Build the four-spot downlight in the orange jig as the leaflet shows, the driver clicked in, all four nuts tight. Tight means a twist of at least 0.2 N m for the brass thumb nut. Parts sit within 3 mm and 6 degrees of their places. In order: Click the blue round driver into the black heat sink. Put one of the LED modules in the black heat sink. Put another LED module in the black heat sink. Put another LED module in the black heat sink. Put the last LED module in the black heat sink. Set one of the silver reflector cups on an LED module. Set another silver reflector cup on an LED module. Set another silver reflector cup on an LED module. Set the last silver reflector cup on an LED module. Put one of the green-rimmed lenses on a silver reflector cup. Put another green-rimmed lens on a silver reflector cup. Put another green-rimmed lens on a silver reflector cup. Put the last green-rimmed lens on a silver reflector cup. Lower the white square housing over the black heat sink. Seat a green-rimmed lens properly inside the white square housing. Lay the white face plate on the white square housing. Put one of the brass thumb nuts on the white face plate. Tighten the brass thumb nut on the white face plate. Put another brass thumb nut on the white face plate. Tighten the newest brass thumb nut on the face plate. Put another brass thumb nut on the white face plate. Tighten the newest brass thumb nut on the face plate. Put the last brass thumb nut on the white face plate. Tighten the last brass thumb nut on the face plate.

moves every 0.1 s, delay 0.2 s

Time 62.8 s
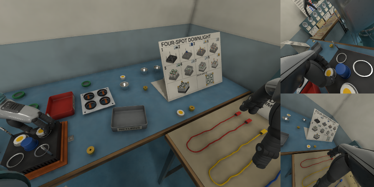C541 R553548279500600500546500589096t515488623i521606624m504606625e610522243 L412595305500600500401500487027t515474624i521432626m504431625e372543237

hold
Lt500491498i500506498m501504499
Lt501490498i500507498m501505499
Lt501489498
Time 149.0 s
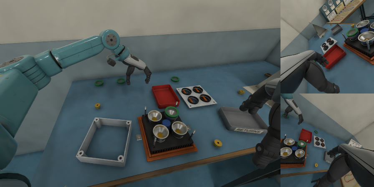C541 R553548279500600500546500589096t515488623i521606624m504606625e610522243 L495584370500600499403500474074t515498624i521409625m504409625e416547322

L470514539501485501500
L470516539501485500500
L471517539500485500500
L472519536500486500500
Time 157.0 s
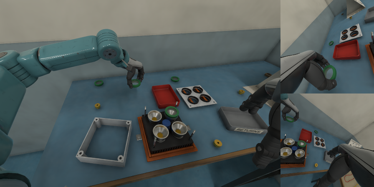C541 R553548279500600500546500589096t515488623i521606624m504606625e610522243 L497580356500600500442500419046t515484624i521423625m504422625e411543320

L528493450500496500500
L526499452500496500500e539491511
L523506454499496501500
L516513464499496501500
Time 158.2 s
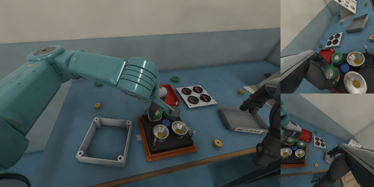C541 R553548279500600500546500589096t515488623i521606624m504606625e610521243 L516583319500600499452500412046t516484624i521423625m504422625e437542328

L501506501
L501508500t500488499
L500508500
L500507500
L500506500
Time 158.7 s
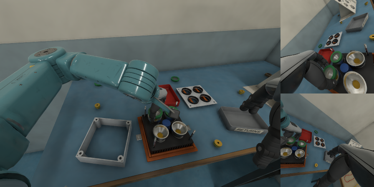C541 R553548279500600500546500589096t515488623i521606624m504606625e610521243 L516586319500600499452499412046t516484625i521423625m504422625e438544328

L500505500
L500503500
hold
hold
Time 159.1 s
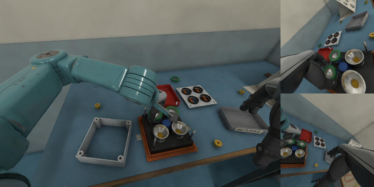C541 R553548279500600500546500589096t515488623i521606624m504606625e610521243 L516588319500600500452499412046t516484625i521423625m504422625e437545328

L500501500t500491499i500505499m501503500
Lt500497500i500502500m500501500
Lt500501500i500499500m500499500
Lt500501500i500499500
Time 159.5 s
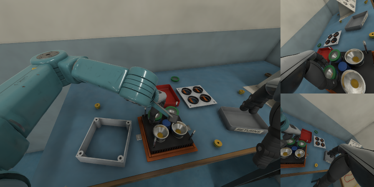C541 R553548279500600500546500589096t515488623i521606624m504606625e610521243 L516588319500600499452499412047t516484625i521423625m504422625e437545328

L500499500t500502500i500498500m500498500
Lt500502500i500498500m500497500
L500498500t500506500i500494500m500494500
L499495501t500506500i500494500
L492488508501501500500
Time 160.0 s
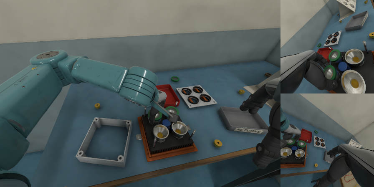C541 R553548279500600500546500589096t515488623i521606624m504606625e610521243 L516588319500600499452499412052t515487625i521420626m504419625e437545328

L483482517501503500500i500498500
L473483527500505500500t500506500i500494500m500494500
L465489535500506500500i500494500e446495485
L461496539500507500500e443496479
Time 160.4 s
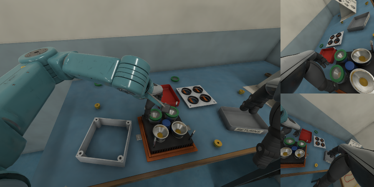C541 R553548279500600500546500589096t515488623i521606624m504606625e610521243 L509582326500600500449500414065t515493625i521413626m504413625e427542326

L460499539500507500500
L459501538500507500500
L459503538500508500500
L459503538500508500500
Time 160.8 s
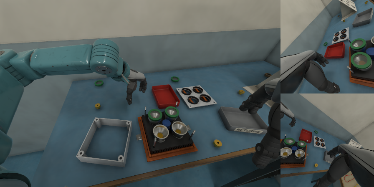C541 R553549280500600500546500589096t515488623i521606624m504606625e610522243 L493581342500600500440500420073t515498625i521409626m504409625e405542317

L459503537500507500500
L459503538500507500500
L459505539501507500500
L459506539501508500500
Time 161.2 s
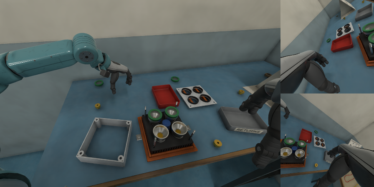C541 R553549280500600500546500589096t515488623i521606624m504606625e610522243 L475583358500600499432500427073t515498625i521409626m504409625e394543308

L459506538500508500500
L460508538500507500500
L460510538501507500500
L461513537501508501500
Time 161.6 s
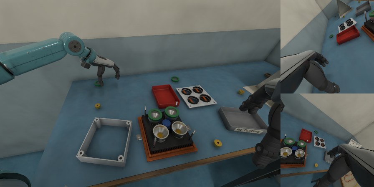C541 R553549280500600500546500589096t515488623i521606624m504606625e610522243 L460585373501600499425500434073t515498625i521409626m504409625e392544306

L463515536501508501500e513501512
L465518533501507501500e517502516
L468519529501506501500e520507517
L478522519500504501500
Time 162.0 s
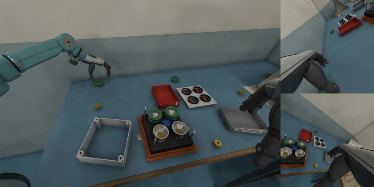C541 R553548279500600500546500589096t515488623i521606624m504606625e610521243 L444590388501600500418500442073t515498625i521409626m504409625e395545309

L488522510500503500500
L495516505
L498509503
L501503501
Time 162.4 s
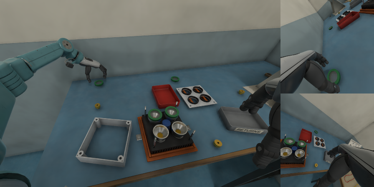C541 R553548279500600500546500589096t515488623i521606624m504606625e610521243 L436599395501600499415500448073t515498625i521409626m504409625e403548315

hold
hold
hold
L500505501
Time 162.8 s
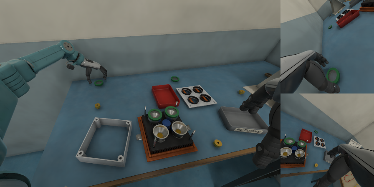C541 R553548279500600500546500589096t515488623i521606624m504606625e610521243 L436600395501600500415500448073t515498625i521409626m504409625e403549315

L500511502501500501500
L500514502
L499512502i500502500m501503500
L499508501t500494500i500508500m501508500
L500505500t500490500i500511500m500512500
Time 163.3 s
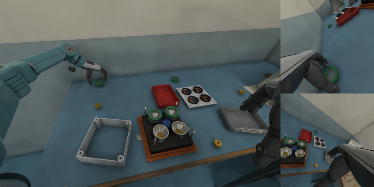C541 R553548279500600500546500589096t515488623i521606624m504606625e610521243 L436604396500600500415500448073t515498625i521409626m504409625e404550316

L501503500i500511500m500512500
L501502501t500491500i500504500m500505500
Lt500493500i500505500m500504500
Lt500499500
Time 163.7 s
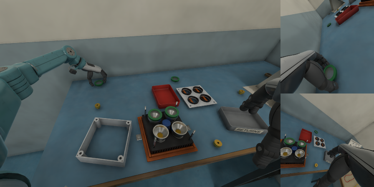C541 R553548279500600500546500589096t515488623i521606624m504606625e610521243 L436607396500600500415500448054t516490625i521419626m504420625e405552316

Lt500496499i500506499m500504499
Lt500491499i500507499m500504499
hold
L505494497t500487498i500508499m500506499
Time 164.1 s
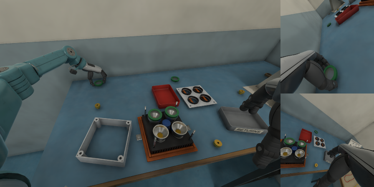C541 R553548279500600500546500589096t515488623i521606624m504606625e610521243 L436607396500600500415500448048t516487625i521424625m504424625e405552316

L514483492
L527477486500499500500
L538477480i499508499
L546480476499498500500e492491495
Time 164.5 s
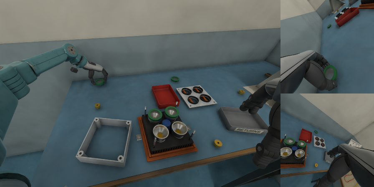C541 R553548279500600500546500589096t515488623i521606624m504606625e610521243 L440602394500600501415500447047t515486624i522424625m504424625e403550315

L548482473e495490497
L547483472500499499500
L546484471500499499500
L546483470500498499500
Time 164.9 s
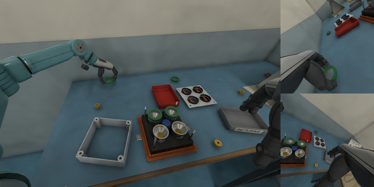C541 R553548279500600500546500589096t515488623i521606624m504606625e610521243 L459594384499600500416499445047t515486624i521425625m504424625e400546313

L546483469
L545485467499499499500
L544487466499499500500e513494509
L543488464499498500500e515493510
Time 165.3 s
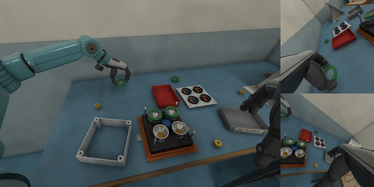C541 R553548279500600500546500589096t515488623i521606624m504606625e610521243 L478587371500600501417500444047t515486624i521425625m504424625e401545314

L542489463e518494511
L540491463e521496512
L539490462500499499500e523495512
L539492460500498500500e526494513
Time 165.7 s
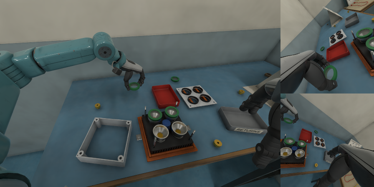C541 R553549280500600500546500589096t515488623i521606624m504606625e610522243 L497583356500600500418500442047t515486624i521425625m504424625e407543318

L539492458500498500500
L539494456
L537494455499498500500
L535495454
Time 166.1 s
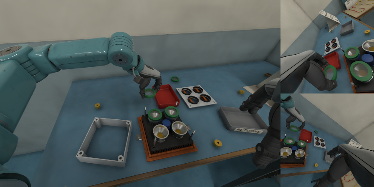C541 R553548279500600500546500589096t515488623i521606624m504606625e610522243 L513579339500600500420500440047t515486624i521425625m504424625e419540324

L533496453500499500500
L531500454500499499500e546492504
L529504457500498499500
L522510466
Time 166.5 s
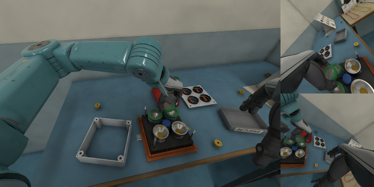C541 R553548279500600500546500589096t515488623i521606624m504606625e610521243 L528577319500600500421500438047t515486624i521425625m504424625e437538328

L514515479
L507515490
L503510497
L501505499500500500500
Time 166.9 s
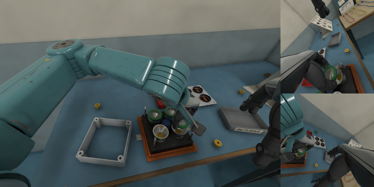C541 R553548279500600500546500589096t515488623i521606624m504606625e610521243 L536582307500600500422500437047t515486624i521425625m504425625e452538328

hold
hold
hold
L500503500
L500505500
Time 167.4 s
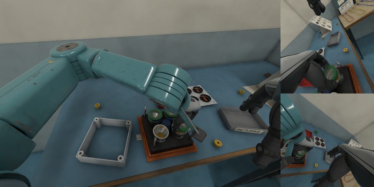C541 R553548279500600500546500589096t515488623i521606624m504606625e610521243 L537584306500600500422500437047t515486624i521425625m504424625e454539328

L499507499
L499507499
L500507500
L501506500
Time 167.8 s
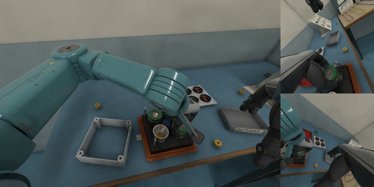C541 R553548279500600500546500589096t515488623i521606624m504606625e610521243 L536586306500600500422500437047t515486624i521425625m504424625e454541328

L501504500
L501503500
hold
hold
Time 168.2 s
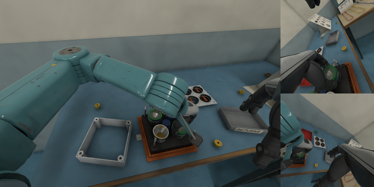C541 R553548279500600500546500589096t515488623i521606624m504606625e610521243 L537588306500600500422500437047t515486624i521425625m504425625e454542328

hold
Lt501494500i500504500m500503500
Lt499500500i500501500m500501500
Lt500501500i500499500m500499500
Lt500501500i500498500m500498500
L499499500t500501500i500497500m500497500
L499498500t500502500i500497500m500497500
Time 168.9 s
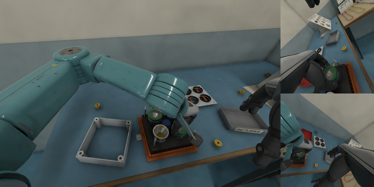C541 R553548279500600500546500589096t515488623i521606624m504606625e610521243 L537589306500600500422500437050t515488624i521424626m504424625e454542328

L500497500t500506500i500492500m500492500
L500495500t500504500
L498485503500498500500t500502500
L494473508500496501500e494481500
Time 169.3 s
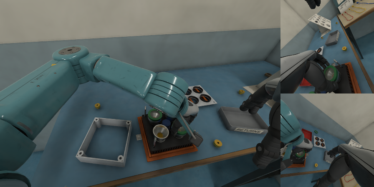C541 R553548279500600500546500589096t515488623i521606624m504606625e610521243 L536587306500600500422500437061t515493624i521416626m504416626e454542328

L487465516500493501500e486477500
L482463524500491500500e479478499
L478465529500490500500
L477467531500489500500
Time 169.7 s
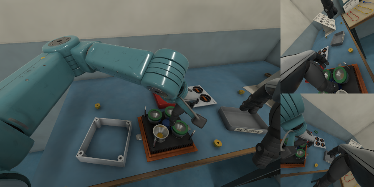C541 R553548279500600500546500589096t515488623i521606624m504606625e610522243 L533576311500600500427500432063t515493624i521415626m504415625e451536329

L476469532500489500500
L475469533500489500500
L475470534500489501500
L476472534500490501500
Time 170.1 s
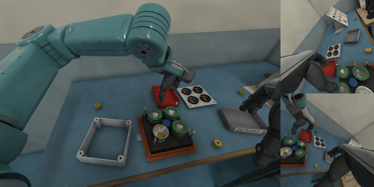C541 R553549280500600500546500589096t515488623i521606624m504606625e610522243 L523562324500600500439500421063t515493624i521415626m504415625e440530328

L478477531501491500500
L481483526501492500500
L487492518500495500500
L492500511500497500500
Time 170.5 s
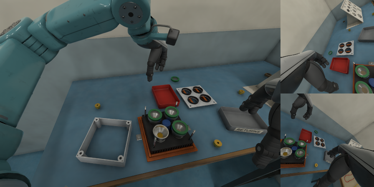C541 R553549280500600500546500589096t515488623i521606624m504606625e610522243 L513552338500600500450500413063t515493624i521415626m504415625e432526326

hold
L499501502
Le500496499
hold
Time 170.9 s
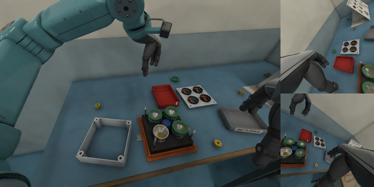C541 R553549280500600500546500589096t515488623i521606624m504606625e610522243 L510551342500600500454500411063t515493624i521415626m504415625e429526325

hold
hold
B501498500
B503492501
B506484502
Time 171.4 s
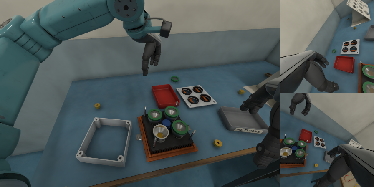C541 R553548279500600500546500589096t515488623i521606624m504606625e610521243 L510550342500600500454500411063t515493624i521415626m504415625e429525325

B510475503
B513467504
B516460505
B519454505
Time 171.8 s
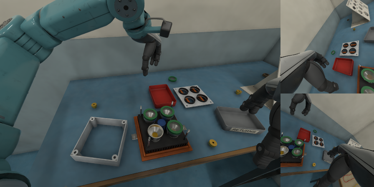C541 R553548279500600500546500589096t515488623i521606624m504606625e613521243 L510550342500600500454500411063t515493624i521415626m504415625e431525324

B521448506
B523444507
B524441507
B524439507
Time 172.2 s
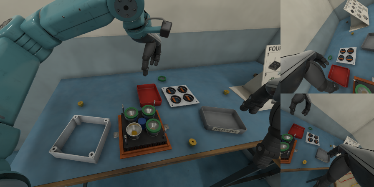C541 R553548279500600500546500589096t515488623i521606624m504606625e610521243 L510550342500600500454500411063t515493624i521415626m504415625e429525325

B525438507
B525438507
B525439507
B524441507
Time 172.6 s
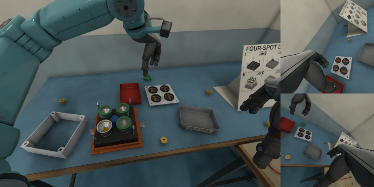C541 R553548279500600500546500589096t515488623i521606624m504606625e614521243 L510550342500600500454500411063t515493624i521415626m504415625e432525324

B522445507
B520450506
B518456505
B516462505
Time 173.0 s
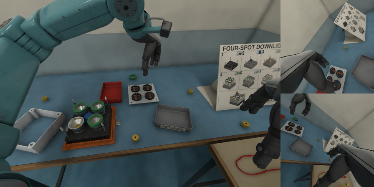C541 R553548279500600500546500589096t515488623i521606624m504606625e610521243 L510550342500600500454500411063t515493624i521415626m504415625e428525325

B513469504
B509476503
B505485502
B502493501
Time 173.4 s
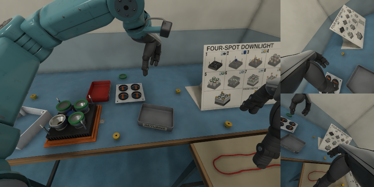C541 R553548279500600500546500589096t515488623i521606624m504606625e610521243 L510550342500600500454500411063t515493624i521415626m504415625e428525325

L498500500500500500500
hold
L500500500
hold
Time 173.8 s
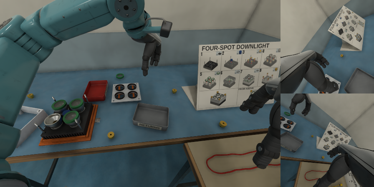C541 R553548279500600500546500589096t515488623i521606624m504606625e610521243 L510550342500600500454500411063t515493624i521415626m504415625e429525325

hold
hold
L493501512500499500500t500504500i500495500m500495500
L486502525500498500500t500505500i500494500m500494500
L479509535500497500500
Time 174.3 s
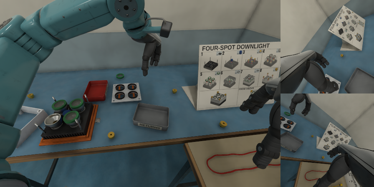C541 R553548279500600500546500589096t515488623i521606624m504606625e610521243 L510550342500600500454500411063t515493624i521414626m504414625e429525325

L476517540500496500500
L475522542500495500500
L475524541500495500500
L476525540501495500500
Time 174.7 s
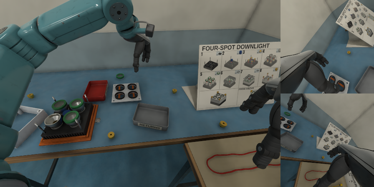C541 R553548279500600500546500589096t515488623i521606624m504606625e610521243 L501555357500600500458500409073t515497624i521409626m504409625e423529324

L478526541501495500500e492509498
L478526541500495500500
L478526540500495500500
L477527540501495500500
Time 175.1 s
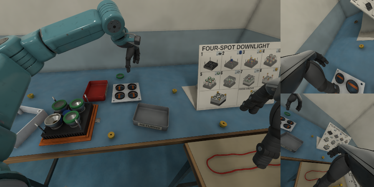C541 R553548279500600500546500589096t515488623i521606624m504606625e610521243 L491566375500600500465499406073t515497624i521409626m504409625e418535323

L477528539501496499500
L477528538501496499500
L477528538501495500500
L479530539501495500500
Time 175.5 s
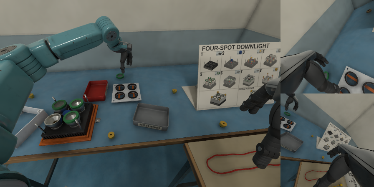C541 R553548279500600500546500589096t515488623i521606624m504606625e610521243 L480579393500600499472500404073t515497624i521409626m504409625e418541323

L481531539501495500500
L481530537501496500500
L483528532501496500500
L487525522
